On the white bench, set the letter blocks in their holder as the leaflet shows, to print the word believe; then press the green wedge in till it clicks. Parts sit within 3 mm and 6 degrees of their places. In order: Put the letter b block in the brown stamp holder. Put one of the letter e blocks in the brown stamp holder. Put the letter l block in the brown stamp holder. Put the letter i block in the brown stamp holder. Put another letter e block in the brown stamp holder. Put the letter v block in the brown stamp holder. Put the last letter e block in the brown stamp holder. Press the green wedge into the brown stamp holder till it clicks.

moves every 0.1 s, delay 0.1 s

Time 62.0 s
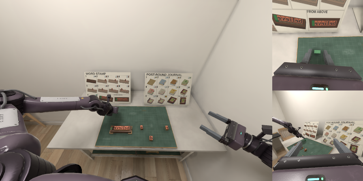C541 R589603311433508574574505567110e620587182 L459658365508582557599500486039e393561296

L499505499499499500500
L499511499499498501500
L500513499
L500511499500500500460
L499507500
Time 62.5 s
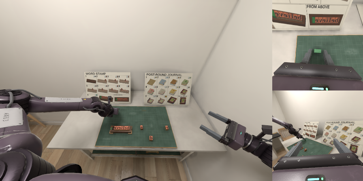C541 R589603311433508574574506567110e620587182 L459663365506582557599501488039e395563298

L500504499
hold
L500500499
hold
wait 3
L499485499
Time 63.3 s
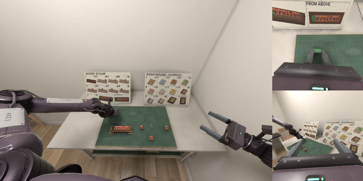C541 R589603311433508574574506567110e620587182 L459664365507582557599500488024e396563298

L499472499500502500500
L500473496500511500500
L501482490500522500500
L501486478500531500500
L501488467500536500500
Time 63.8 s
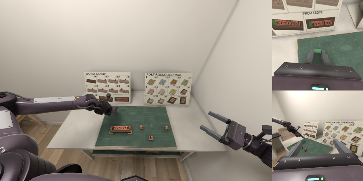C541 R589603311433508574574505567110e620587182 L459654362519582553594501465024e387560286

L502491458500538499500
L503494452500539499500
L503497451500539500500
L503500453499538500500
L503503461499536500500
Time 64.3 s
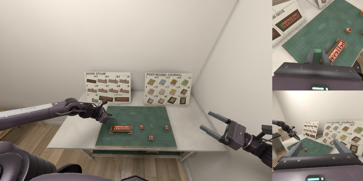C541 R589603311433508574574505567110e620587182 L461650339550582528548501412024e380560269

L502504471499533500500
L500504483499527500500
L500504492500520500500
L500506496500510500500
L500506498
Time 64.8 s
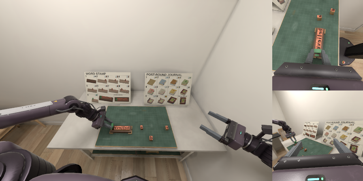C541 R589603311433508574574506567110e620587182 L462652327557582500500501400024e381560274

L500504499
L499501499500500500500
hold
hold
L500504501
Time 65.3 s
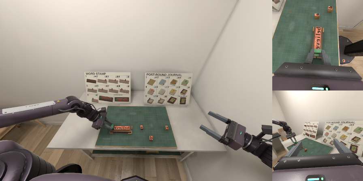C541 R589603311433508574574505567110e620587182 L461654327557582499499500400024e381560275

L500509501500501500500
L500511500
L500510500
L500508499
L500507499
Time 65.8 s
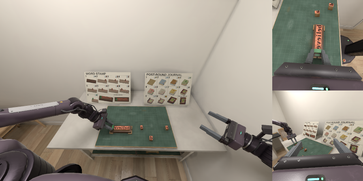C541 R589603311433508574574505567110e620587182 L462659328557582499498500400024e383561278

L499507499
L500506500
L500504500
L500504500
hold
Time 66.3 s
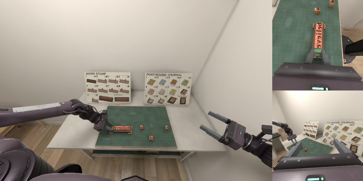C541 R589603311433508574574505567110e620587182 L461661328557582498498499400024e383561280

hold
L500500500
L500496500
L500495500
hold
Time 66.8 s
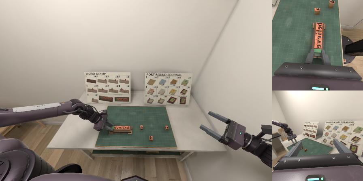C541 R589603311433508574574506567110e620587182 L461661328557582498498499400024e383561279

hold
hold
hold
L500500500
L500502500
L500503500
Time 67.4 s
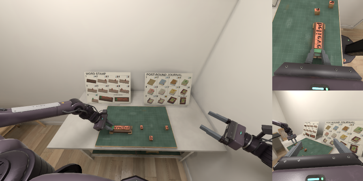C541 R589603311433508574574505567110e620587182 L461661328557582498498500400024e383561279

L500502500501500500519
hold
hold
hold
hold
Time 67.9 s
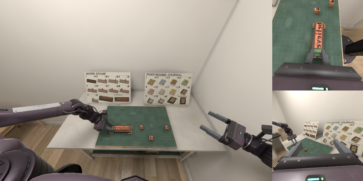C541 R589603311433508574574505567110e620587182 L461661328557582499498500400035e383561279

hold
L500498498500500500512
L499490498
L498481499
L493473499
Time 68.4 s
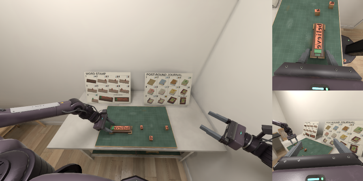C541 R589603311433508574574505567110e620587182 L461657328557582499498500400055e382561277

L487469499
L477466500
L469465500
L467467500
L469470499499499500500
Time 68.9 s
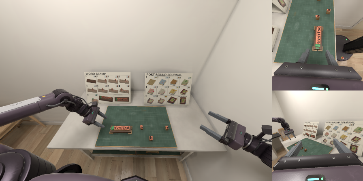C541 R589603311433508574574505567110e620587182 L448639328557582499498501400055e378559264

L475476500
L482482500e500504493
L491490500
hold
hold
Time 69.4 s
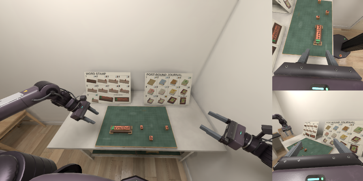C541 R589603311433508574574505567110e620587182 L440631329557582499499500400055e377560259

hold
hold
hold
hold
hold
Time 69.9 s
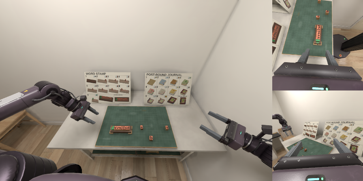C541 R589603311433508574574505567110e620587182 L440631328557582499499500400055e377560259

hold
hold
hold
hold
hold
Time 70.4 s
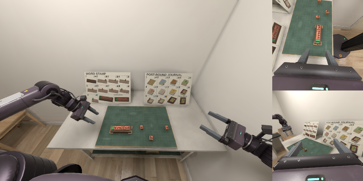C541 R589603311433508574574505567110e620587182 L440631328557582499499500400055e377560259

done
